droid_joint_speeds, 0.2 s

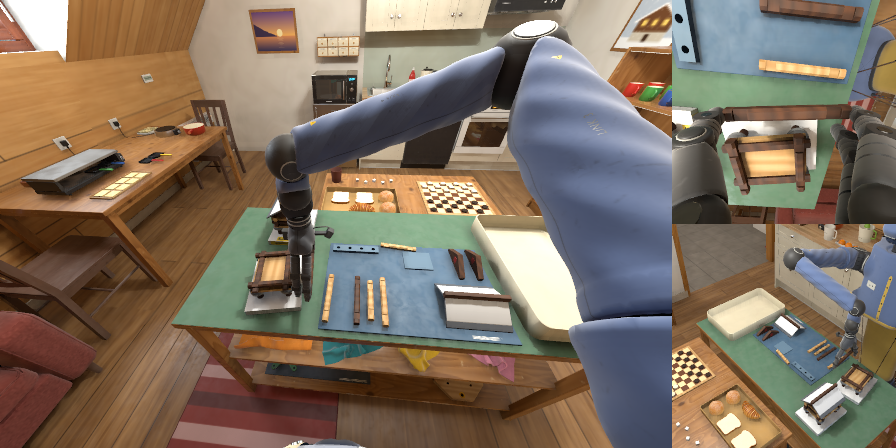R joints 109 9 -106 117 -71 11 18, 568 89 941, 0 0 -100, -100 2 0, 152, tips 0 -89 177, 15 94 177, -15 79 182. Torso joints 652. Base. Camera 142 -28 1480, 76 5 -65, 4 -100 -2

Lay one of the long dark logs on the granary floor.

[0.19, -0.46, -0.10, -0.39, 0.18, 0.22, 0.00, 0.10, 0.000, 0.000, 0.000, 0.000, 0.000, 0.000, 0.000, 0.000, 0.000, -0.007, 0.000, 0.000, 0.00]
